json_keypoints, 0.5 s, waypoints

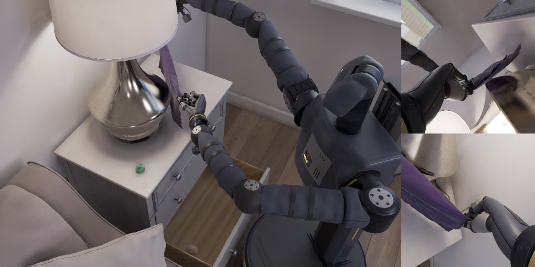R 431 -787 953, -1 -20 -98, 100 1 -1, 0, tips 14 40 125, 26 49 125, 6 50 126, -10 43 56, -22 42 51. L 435 -426 934, 51 -86 0, 85 50 15, 0, tips 13 -39 125, 24 -48 125, 6 -49 127, -10 -43 56, -22 -42 51. Camera 692 662 2007, -19 -63 -75, -96 28 1
{"right": {"points": [432.1, -762.4, 1070.4, 421.3, -786.9, 953.0, 441.3, -786.6, 952.8], "thumb": [14.4, 40.4, 125.5], "index": [25.8, 48.7, 125.3], "middle": [5.9, 50.4, 125.6], "ring": [-10.0, 42.7, 56.0], "little": [-21.7, 41.9, 51.2]}, "left": {"points": [374.4, -322.1, 933.4, 443.6, -420.6, 935.4, 426.6, -430.7, 932.3], "thumb": [12.9, -39.3, 124.6], "index": [23.5, -47.6, 124.9], "middle": [6.3, -49.5, 126.6], "ring": [-10.1, -43.2, 55.7], "little": [-21.8, -41.6, 50.9]}}

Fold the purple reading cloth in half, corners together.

{"right": {"points": [398.7, -764.6, 1011.4, 388.8, -789.4, 894.0, 408.8, -789.3, 894.0], "thumb": [19.5, 77.8, 105.8], "index": [17.5, 31.4, 116.5], "middle": [4.2, 32.3, 114.4], "ring": [-10.5, 42.2, 56.4], "little": [-21.0, 41.1, 51.9]}, "left": {"points": [342.1, -323.9, 871.3, 409.5, -423.1, 882.7, 392.7, -433.0, 877.9], "thumb": [19.6, -74.2, 106.5], "index": [18.0, -31.0, 117.0], "middle": [3.5, -30.2, 114.7], "ring": [-10.2, -43.5, 55.5], "little": [-21.4, -41.6, 50.9]}}
